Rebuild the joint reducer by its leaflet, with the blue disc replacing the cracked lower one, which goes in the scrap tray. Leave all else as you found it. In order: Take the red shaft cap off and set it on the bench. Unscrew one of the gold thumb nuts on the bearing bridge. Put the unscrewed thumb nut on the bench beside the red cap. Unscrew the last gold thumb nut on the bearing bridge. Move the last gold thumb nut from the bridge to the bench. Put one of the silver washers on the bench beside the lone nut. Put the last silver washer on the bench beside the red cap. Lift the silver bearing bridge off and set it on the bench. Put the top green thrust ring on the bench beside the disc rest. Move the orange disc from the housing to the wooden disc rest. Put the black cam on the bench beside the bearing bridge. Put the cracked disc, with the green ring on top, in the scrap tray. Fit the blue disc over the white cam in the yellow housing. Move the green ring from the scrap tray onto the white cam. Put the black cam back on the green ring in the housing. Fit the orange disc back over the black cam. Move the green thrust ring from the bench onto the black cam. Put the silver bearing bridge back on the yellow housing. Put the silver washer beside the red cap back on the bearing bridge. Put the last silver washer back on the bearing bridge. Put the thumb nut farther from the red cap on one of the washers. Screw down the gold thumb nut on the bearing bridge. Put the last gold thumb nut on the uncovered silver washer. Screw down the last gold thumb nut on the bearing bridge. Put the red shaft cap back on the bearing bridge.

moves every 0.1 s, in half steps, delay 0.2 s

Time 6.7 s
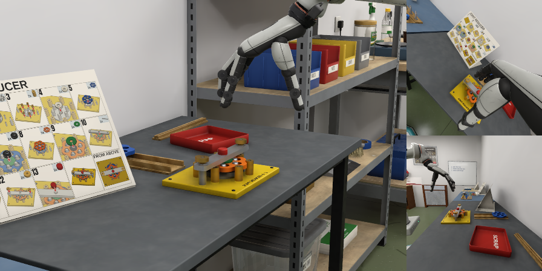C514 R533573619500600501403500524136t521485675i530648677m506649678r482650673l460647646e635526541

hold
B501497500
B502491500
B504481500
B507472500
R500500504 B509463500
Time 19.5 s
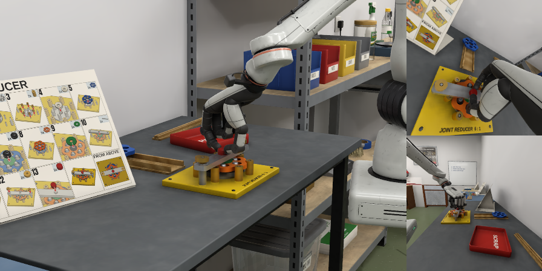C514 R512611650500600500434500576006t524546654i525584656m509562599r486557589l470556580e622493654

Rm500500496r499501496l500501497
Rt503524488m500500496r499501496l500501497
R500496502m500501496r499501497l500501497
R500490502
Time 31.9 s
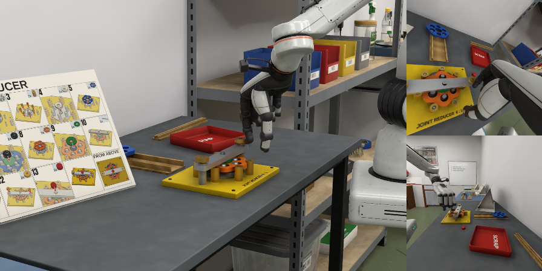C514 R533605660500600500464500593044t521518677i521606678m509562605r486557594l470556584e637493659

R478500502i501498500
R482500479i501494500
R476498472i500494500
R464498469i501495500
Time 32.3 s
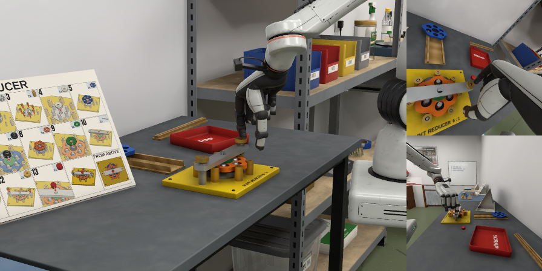C514 R530605664500600500465501593051t521518677i521619678m509562605r486557594l470556584e636493658

R465498460i502490500
R479498453i503485500
R505500460i501483500
R522500474i500489500
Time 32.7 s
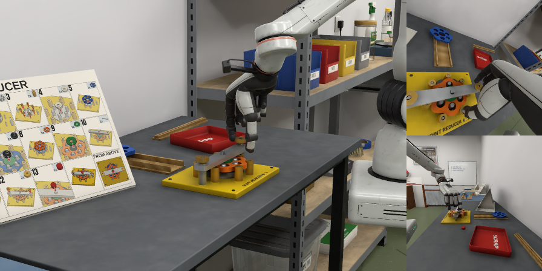C514 R523605657500600501465500594053t521518677i521623678m509562605r486557594l470556584e627493656

R524498500i500501500
R520498523i499505500
R526500532
R537500535i499507501
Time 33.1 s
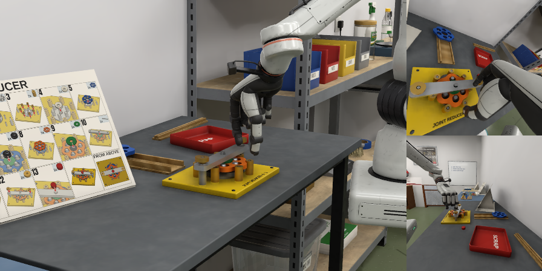C514 R527605653500600501464499593047t521518677i522610678m509562605r486557594l470556584e628493657

R537500543i498513501
R524502550i497518501
R497502544i498521501
R480502530i499511500
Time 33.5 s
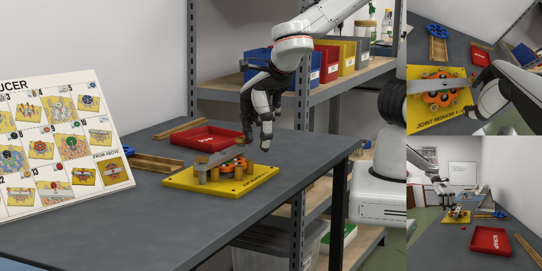C514 R533604660500600500464500593044t521518677i522605678m509562605r486557594l470556584e637493659

R483500515i501498500
Ri501494500
Ri501494500
hold
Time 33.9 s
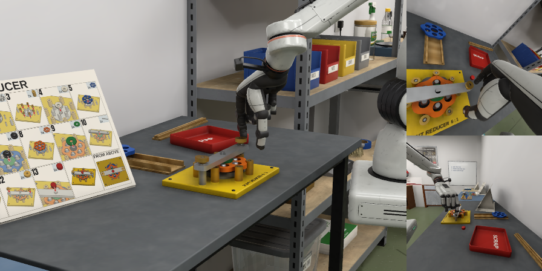C514 R531605666500600500464501593051t521518677i521619678m509562605r486557594l470556584e637493658

hold
hold
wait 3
R495498486
R488496473
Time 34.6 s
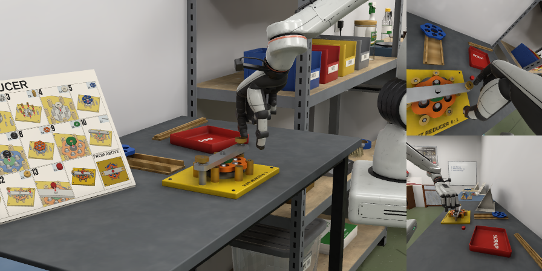C514 R531605666500600500465500593049t521518677i521615678m509562605r486557594l470556584e637493658

R474498468
R463498467i501496500
R465498460i503489500
R481500453i503483500
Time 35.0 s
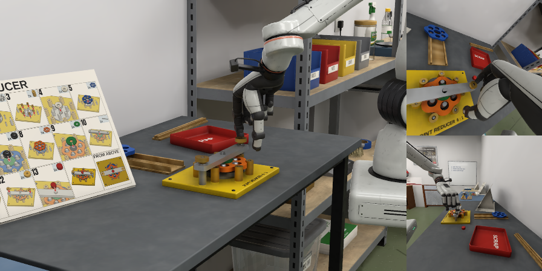C514 R527605661500600501465499594055t521518677i519626678m509562605r486557594l470556584e632493658

R505500460i501482500
R522498474i500492500
R522498502i499502500
R518498523i499505500
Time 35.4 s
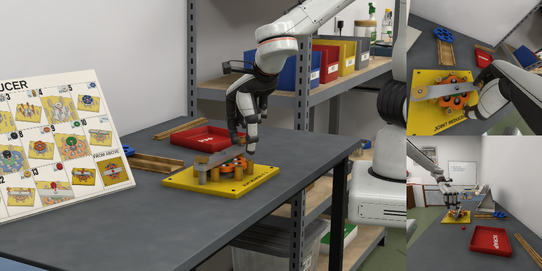C514 R524604652500600501465499594046t521518677i522609678m509562605r486557594l470556584e626493656

R526500532i499505500
R537500535
R535500544i498512501
R524502548i498517501
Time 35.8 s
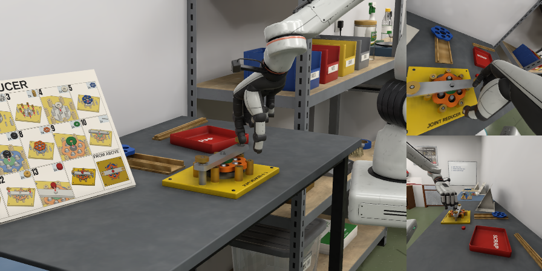C514 R529604656500600500464500593043t521518677i523603677m509562605r486557594l470556584e632493658

R497502542i498521501
R478500528
R478498502i500498500
R485500481i501494500
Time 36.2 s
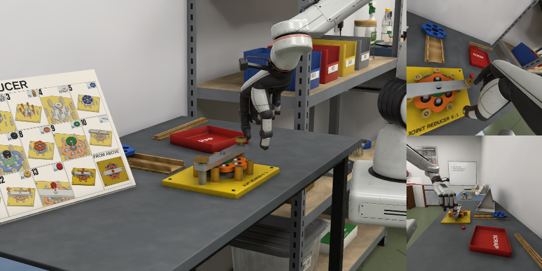C514 R532604664500600499464501593052t521518677i521620678m509562605r486557594l470556584e639494659

R476500472i501494500
R464500469
R465498458i502489501
R479500453i502484501
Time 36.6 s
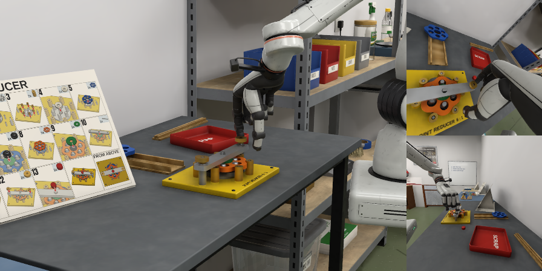C514 R527604661500600500465500594055t521518677i519625677m509562605r486557594l470556584e633493658

R505500460i501482500
R522500474i500491500
R524498500i500502500
R520498523i499505500
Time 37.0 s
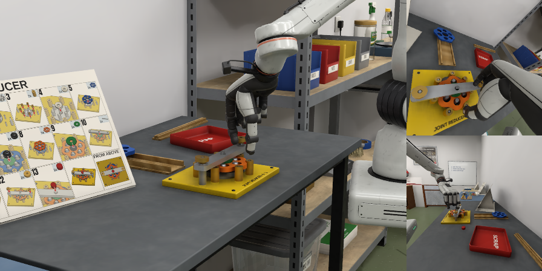C514 R524604652500600501465499594047t521518677i522609678m509562605r486557594l470556584e626493656

R526500532
R537500535i499506500
R535500544i498512501
R522502549i498517501
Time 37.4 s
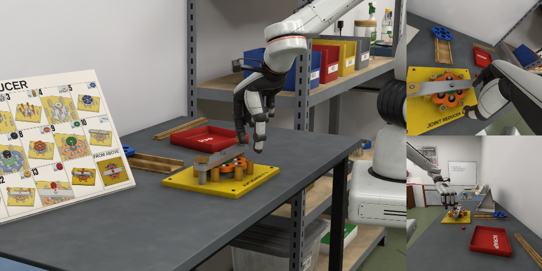C514 R530604656500600500464500593043t521518677i523603677m509562605r486557594l470556584e632493658

R495502542i499517501
R480500528i500505500
R478498502i501497500
R482500479i501495500
